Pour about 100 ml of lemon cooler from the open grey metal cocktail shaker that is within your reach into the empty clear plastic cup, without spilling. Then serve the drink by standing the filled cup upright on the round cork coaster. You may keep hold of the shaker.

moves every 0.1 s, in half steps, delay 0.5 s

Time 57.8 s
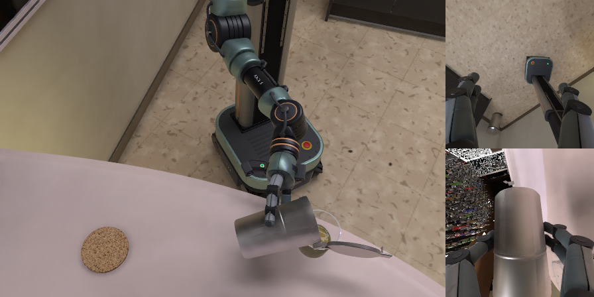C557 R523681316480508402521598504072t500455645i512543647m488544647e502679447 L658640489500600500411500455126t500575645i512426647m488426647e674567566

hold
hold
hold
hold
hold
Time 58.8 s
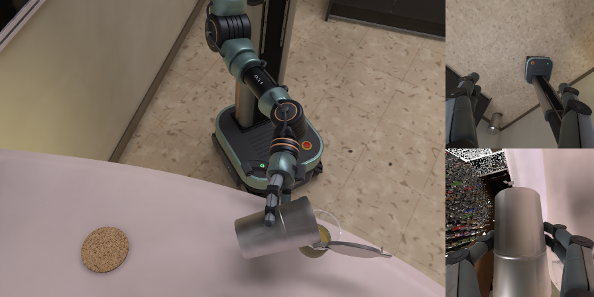C557 R523681316480508402521598504072t500455645i512543647m488544647e502679447 L658640489500600500411500455126t500575645i512426647m488426647e674567566

hold
hold
hold
hold
hold
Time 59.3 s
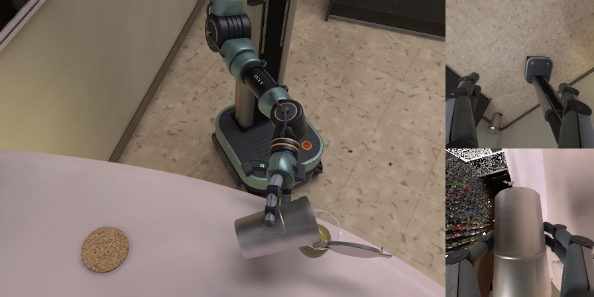C557 R523681316480508402521598504072t500455645i512543647m488544647e502679447 L658640489500600500411500455126t500575645i512426647m488426647e674567566

hold
hold
hold
hold
hold
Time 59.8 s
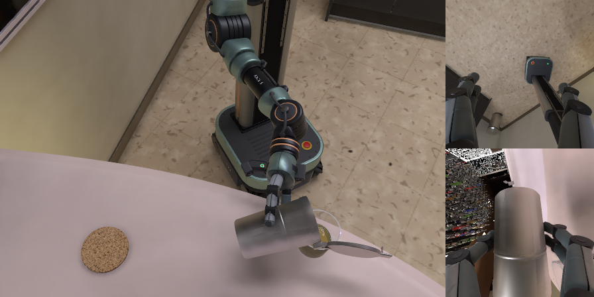C557 R523681316480508402521598504072t500455645i512543647m488544647e502679447 L658640489500600500411500455126t500575645i512426647m488426647e674567566

hold
hold
hold
hold
hold
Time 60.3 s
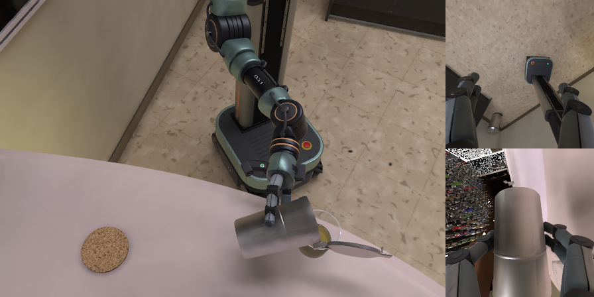C557 R523681316480508402521598504072t500455645i512543647m488544647e502679447 L658640489500600500411500455126t500575645i512426647m488426647e674567566

hold
hold
hold
hold
hold
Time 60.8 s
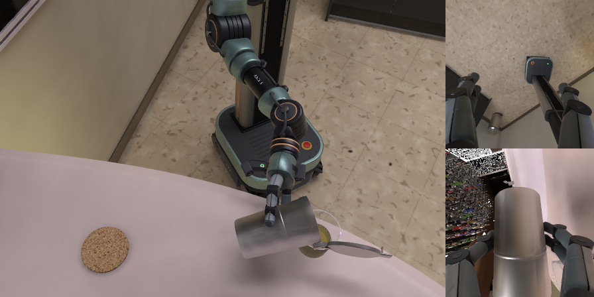C557 R523681316480508402521598504072t500455645i512543647m488544647e502679447 L658640489500600500411500455126t500575645i512426647m488426647e674567566

hold
hold
hold
hold
hold
